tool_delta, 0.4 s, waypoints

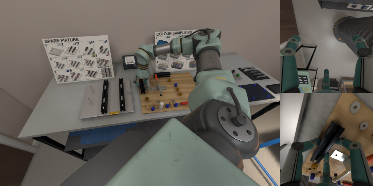R 21 522 529, 0 100 0, 99 0 12, 45, tips 0 -28 147, 27 16 147, -28 16 147. L -436 229 -96, 0 100 0, 73 0 68, 142, tips 0 82 147, 71 -41 147, -71 -41 147. Base. Head -43 49. Camera 552, 0 75 66, 100 0 0

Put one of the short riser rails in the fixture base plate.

R500500500500500500493t500501499i499500499m507496499 L500500500500500500500 B500500500
